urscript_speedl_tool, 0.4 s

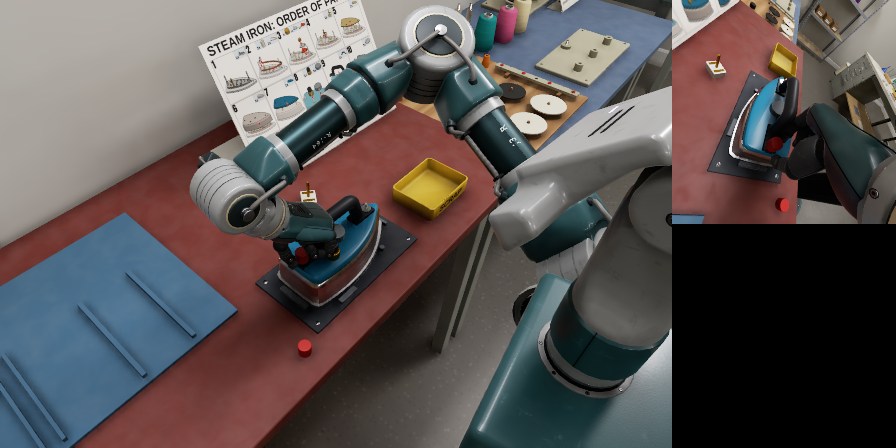R -49 603 504, 0 100 0, 82 0 58, 11, tips 16 27 125, 15 64 125, 6 44 74, -10 41 66, -21 39 59. Base. Camera 707, 0 72 69, 100 0 0

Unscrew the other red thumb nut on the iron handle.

speedl(in_tool([-0.001, 0.001, -0.002, 0.00, 0.00, 0.00]), a=5)
rq_move(223)
set_thumb([-0.003, 0.003, 0.000])
set_index([0.002, -0.001, 0.000])
set_middle([0.000, 0.000, 0.000])
set_ring([0.000, 0.000, 0.000])
set_little([0.000, 0.000, 0.000])
set_base([-0.001, 0.000, -0.003])
